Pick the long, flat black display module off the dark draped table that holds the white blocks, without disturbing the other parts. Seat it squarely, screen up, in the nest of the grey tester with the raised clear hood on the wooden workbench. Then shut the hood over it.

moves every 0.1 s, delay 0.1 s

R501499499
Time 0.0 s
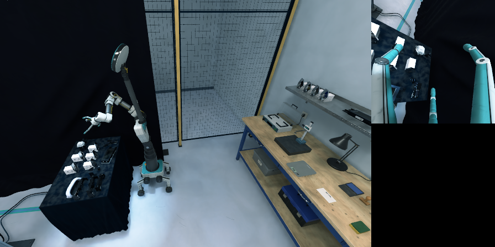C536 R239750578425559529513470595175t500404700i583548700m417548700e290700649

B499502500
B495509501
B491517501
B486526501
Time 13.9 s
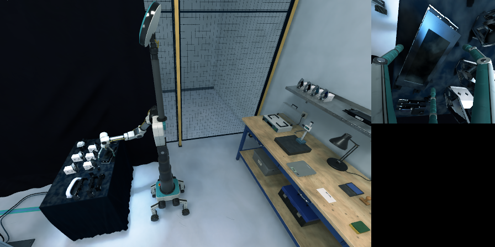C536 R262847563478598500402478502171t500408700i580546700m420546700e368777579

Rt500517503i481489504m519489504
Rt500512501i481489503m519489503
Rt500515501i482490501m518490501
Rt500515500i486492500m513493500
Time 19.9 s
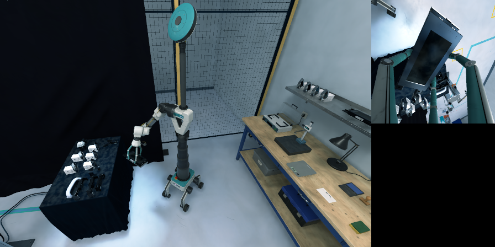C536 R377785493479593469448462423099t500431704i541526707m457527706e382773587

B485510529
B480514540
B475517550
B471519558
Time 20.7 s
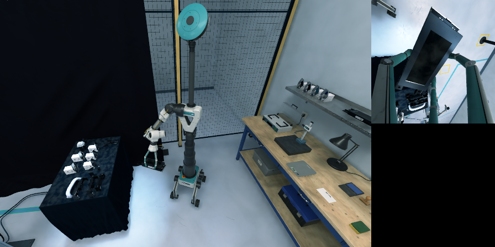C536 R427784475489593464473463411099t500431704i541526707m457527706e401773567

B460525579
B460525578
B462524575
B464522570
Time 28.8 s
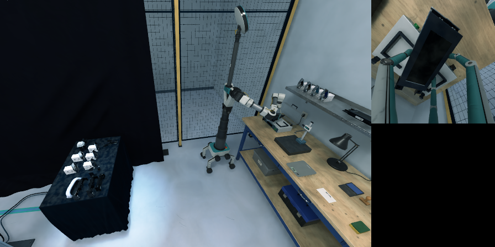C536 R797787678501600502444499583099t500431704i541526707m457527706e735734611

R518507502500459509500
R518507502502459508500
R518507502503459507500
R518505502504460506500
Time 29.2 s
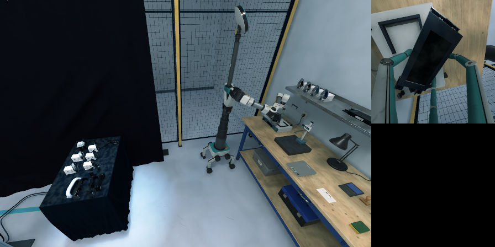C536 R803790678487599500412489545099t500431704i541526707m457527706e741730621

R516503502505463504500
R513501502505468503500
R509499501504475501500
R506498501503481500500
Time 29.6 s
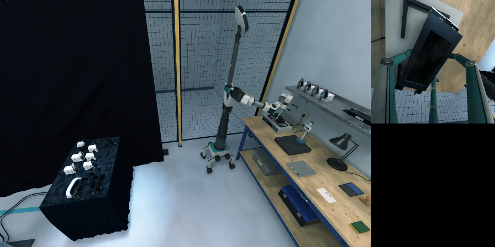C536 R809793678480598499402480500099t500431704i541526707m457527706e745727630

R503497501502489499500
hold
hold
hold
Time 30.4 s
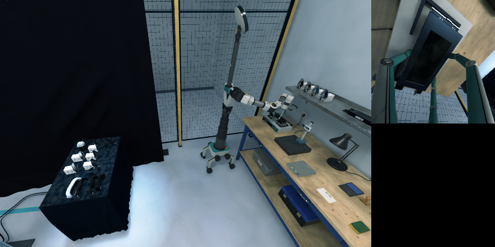C536 R812793678481598498403481483099t500431704i541526707m457527706e746726633

R504508498
R501511499
R500512500
R499511501
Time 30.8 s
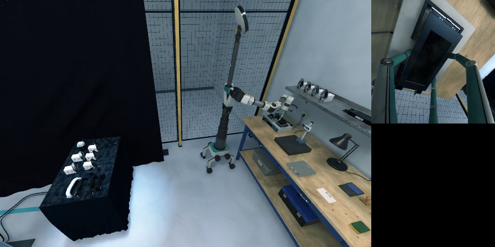C536 R814797677481598498403481483099t500431704i541526707m457527706e746727635

R499509501
R498506501
R498504500
hold
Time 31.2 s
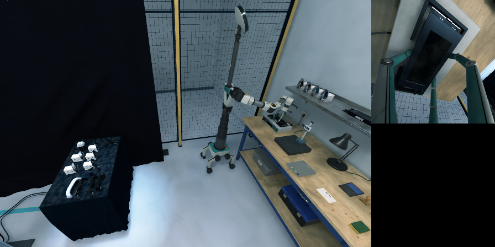C536 R814801677481598497403481483099t500431704i541526707m457527706e746728636

hold
hold
Rt500491500i517510499m484509499
Rt500490499i519511498m481511498
Rt500488499i519511498m481511498
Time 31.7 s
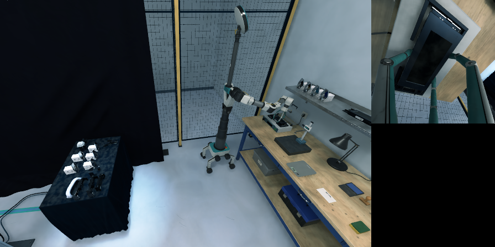C536 R814801677482598498403482483104t500430705i544527707m454528707e746729635

R498500501500500501500t500486498i513507497m492505498
Rt500484496i503501497m499500497
Rt500479493i499499498m501498498
Rt500479492i495497499m504497499
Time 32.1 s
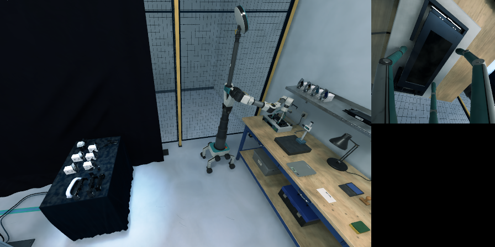C536 R814802677481598498403481483146t500411702i565539703m437538704e746729636

Rt500488496i496497500
Rt500498499i498498499m502498499
Rt500502501i500499498m500499498
R498499501t500501500m499500498
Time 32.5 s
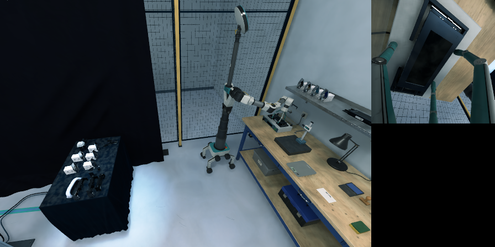C536 R814802677481598498403480483151t500392695i559535702m441535702e746729636

Rt500499499i501500498m499500498
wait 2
Rt500499500
R497493500500500498500t500517505i496497500m504498500
R495484500501500493500t500523505i491495500m509495500
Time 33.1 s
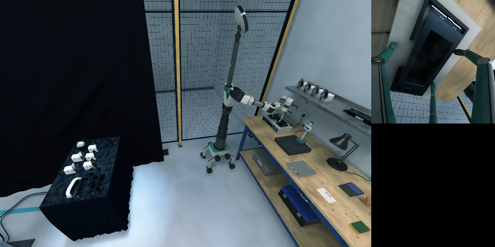C536 R814802677481598498403480483151t500392695i560535700m440535700e746729636

R493477499502500488500t500519503i490494500m510494500
R492476499503500483500t500513500i490494500m510494500e486500453
R492477499504500480500t500511500i490494500m510494500
R492479500505500479500t500512500i490494500m510494500
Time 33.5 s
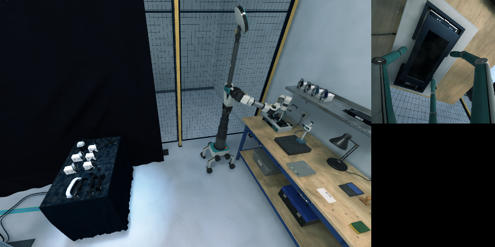C536 R814796677493600499402493483117t500418700i549528700m451528700e742729625

R493478501505500478500t500512500i490494500m510494500
R495477501505500478500t500512500i490494500m510494500
R496477501504499478500t500512500i490494500m511494500
R498476502504499478500t500512500i489494500m511494500
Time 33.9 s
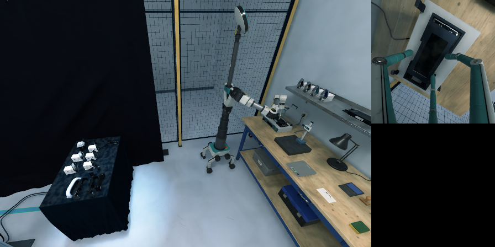C536 R814788677521598504404521483086t500434700i536521700m464521700e735730609

R500475503504500478500t500512500i491495500m509495500
R502474503505500478500t500512500i495497500m505497500
R505471504505500478500t500512500i498499500
R509469505504499478500t500512500
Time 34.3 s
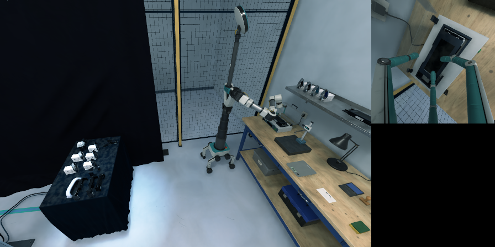C536 R816779677547588508413547485058t500451700i525514700m476514700e728731599

R516466508504499478500t500512500
R523464510504500478500t500512500
R532462512504500480500t500503499i495497499m504497499
R540462514503500483500t500510497i484491495m516491495
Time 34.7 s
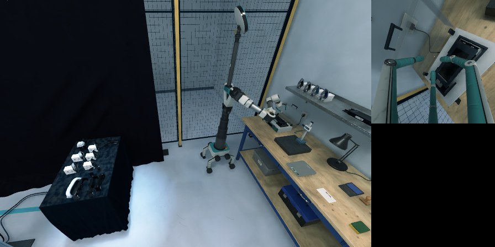C536 R823767680568572513429569487046t500467700i524514700m476514700e725732596

R547466516502500487500t500504500i501500500m500501500
R552472517502500491500t500508499i496498499m504498499
R553481516t500499502i509505503m491505503
R549490514
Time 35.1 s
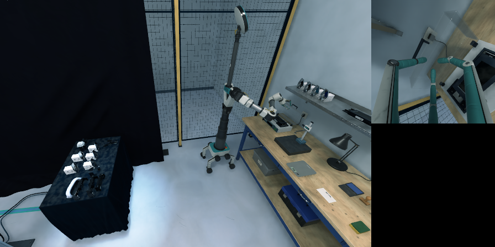C536 R840754685579559515442581489032t500474698i519511698m482511698e730733603

R541498512t500497501m494503501
R531504509i502501500
R522505506
R515506504500500499500
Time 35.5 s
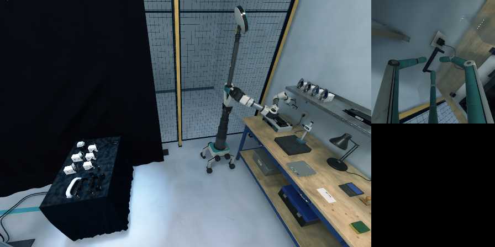C536 R856753689580558515443581490041t500473699i523513700m477513699e737731613

R509504503
R504502502
hold
hold
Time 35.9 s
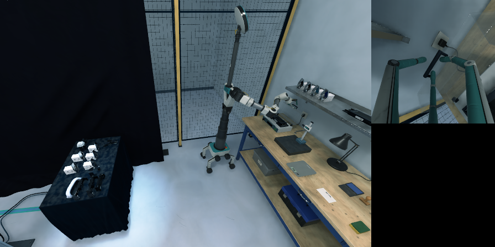C536 R861755689580558515443582490042t500472699i524514700m476513699e738732617

hold
Rt500509501i491495501m509495501
hold
Rt500510501i490494501m509495501
Rt500511499i490495499m510495499
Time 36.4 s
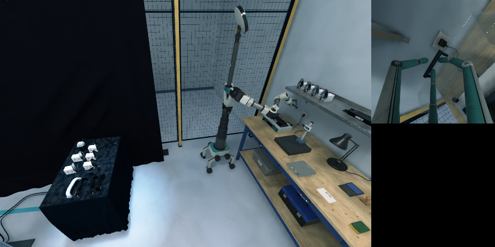C536 R861755690580557515444582490027t500480700i517510701m483510700e738732617

Rt500509499i493496499
hold
Rt500504499i498498499m502498499
Rt500506499i497497499m503496500
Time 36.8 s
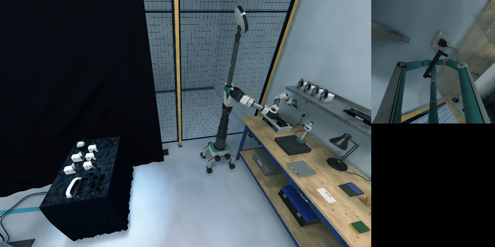C536 R861755690580557515444582490007t500490700i508505700m492505700e738732617

Rt500507498i496496498m503495499
Rt500508498i496495498m504495499
Rt500509497i496495497m503494498
Rt500510497i496495498
Rt500510496i496494498m502494497
R496498501
R489496499
R479493498500500499500
R467491495
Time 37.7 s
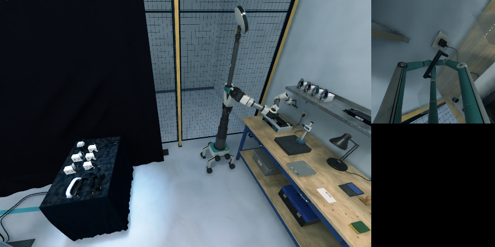C536 R861755689581557515444582490003t500492699i507504699m493504699e738732616

R457491493
R448493491500500499500
R441497490
R438503489
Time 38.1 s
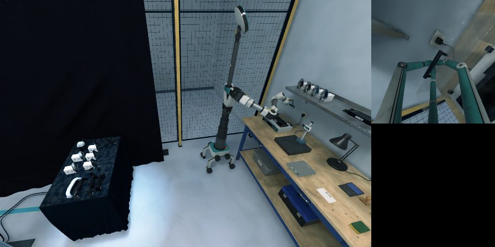C536 R847752687581556515445583490002t500492699i506503699m493504698e733733607

R437508489500500499500
R439515489
R440520490
R442526490
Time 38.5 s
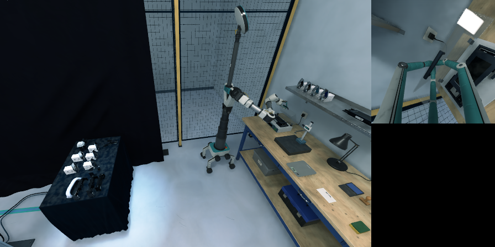C536 R826756683582555515446583490001t500494698i506504699m493504699e723735595

R445531491500500499500
R449536491t500495502i501500500m499500501
R452541492t500492503i502500500
R457546493500500499500t500491503i503500500m500500501
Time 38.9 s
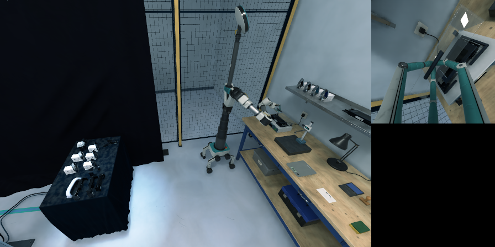C536 R807767679583554515447584490003t500493699i506505699m492505699e712738586

R464551494i503499500m501499501
R473551496t500502499i501499500m501499500
R480546497500499499500t500506498i499500500
R486537499i498500500m500500499
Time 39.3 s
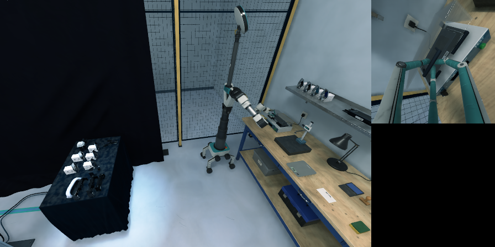C536 R794785677583554515447584490010t500485701i510504700m492504701e703743582

R490529499t500508498i496499500
R493521500500500500500t500510497i495498499m500499498
R495514500t500512496i494496499m501497498
R496508501t500512495i494494497m502495497
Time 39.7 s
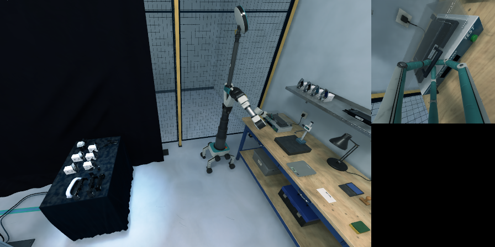C536 R790797676584553516448585490007t500490700i508506700m492506700e699747582

Rt500513495i496493497m502494498
Rt500515494i499494497m502494499
hold
hold
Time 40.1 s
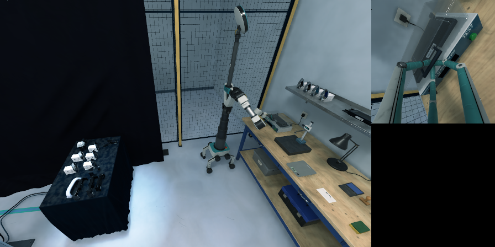C536 R790798676584552516449585490004t500489700i505503698m493503699e699748582

R496501501t500501500i501501501m500501501
R495500501t500500501i500500501m500501500
R493499500t500499500i500501500m499501499
R492496500t500501499i501501500m498501500
R488490499499500501500t500501498i502501500m497501500
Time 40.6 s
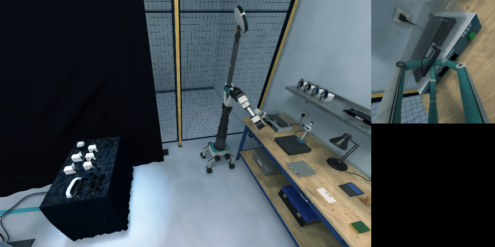C536 R789799676583553516448585490008t500484702i505503699m492504698e698748582

R483483498499500504500t500501498i503501500m497502500
R481477497498500509500t500497498i509505500m492505500
R483474497497501514500t500490499i514508501m488508501
R487474499496500518500t500486500i516510501m485509501
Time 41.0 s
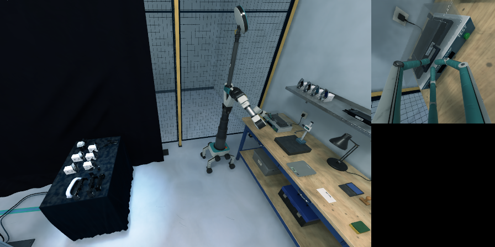C536 R784793675580558515443581489020t500481700i512507699m486508699e698744580

R490475499496500520500t500485500i516509500m484509500
R491475500496500520500t500485500i516509500m484509500
R492473500496500520500t500485500i514508500m486508500
R492470501496500520500m492505500
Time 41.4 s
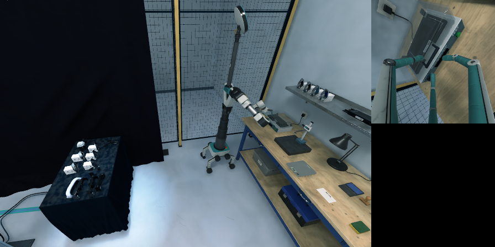C536 R780786674564576512425565486065t500461700i533519700m465519699e704737580

R493467501496500519500
R493467501497500515500i502501500
R494471501498500510500
R495481501
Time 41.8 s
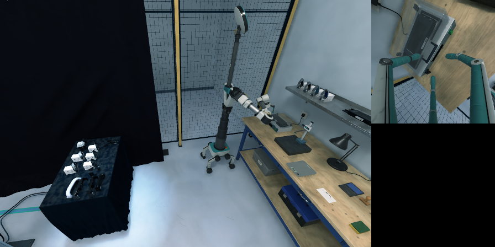C536 R777776674547588509414548484079t500454700i540523700m460523699e713731583

R497491501499500502500
hold
hold
hold
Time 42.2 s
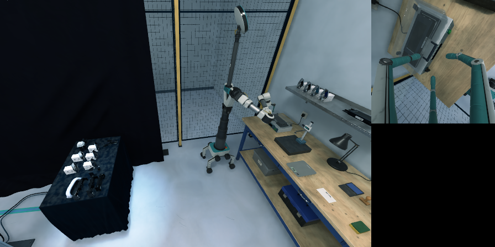C536 R776773674544589508412545484080t500454700i540523700m460523699e715729584

hold
hold
hold
hold
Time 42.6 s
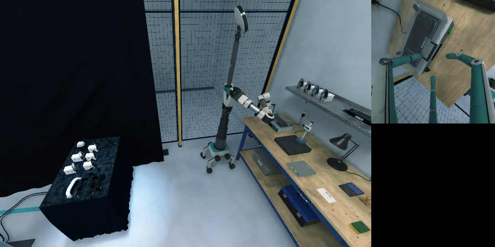C536 R776773674544589508412545484080t500454700i540523700m460523699e715729584

hold
hold
hold
hold
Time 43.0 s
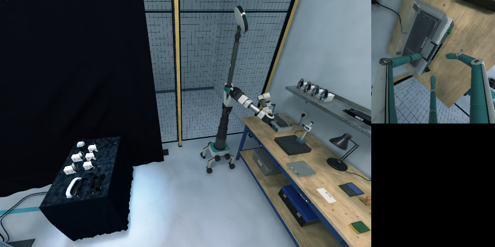C536 R776773674544589508412545484080t500454700i540523700m460523699e715729584

done
